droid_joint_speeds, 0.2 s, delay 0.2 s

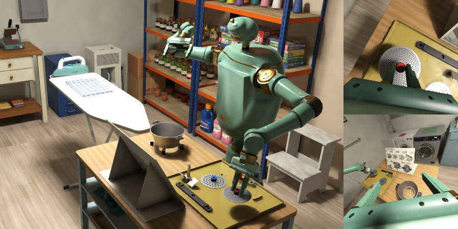R joints 89 51 -44 135 -124 84 18, 411 -90 453, 58 67 -46, 73 -68 -7, 110. L joints 59 91 -75 95 88 -57 -127, 422 604 85, 36 18 -91, 44 -90 0, 27. Torso joints 369. Base. Camera 1212 1718 967, -37 -84 -39, -92 39 4

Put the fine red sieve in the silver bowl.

[-0.01, 0.01, 0.01, 0.00, 0.01, 0.00, 0.00, 0.00, 0.01, 0.02, 0.04, 0.23, -0.11, -0.14, 0.29, 1.00, 0.000, 0.000, 0.000, 0.00]
